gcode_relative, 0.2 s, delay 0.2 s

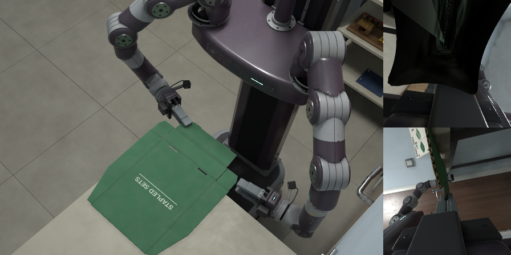R 260 -89 863, 27 96 0, 0 0 -100, 6. L 324 189 864, 13 -99 0, 0 0 100, 28. Base. Camera 964 441 2192, -44 -32 -84, -65 76 5

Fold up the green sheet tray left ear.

T1 G91 G1 X0.0 Y0.0 Z0.0 A0.0 B0.0 C0.0 S4.7
T2 G91 G1 X-0.1 Y-0.9 Z0.1
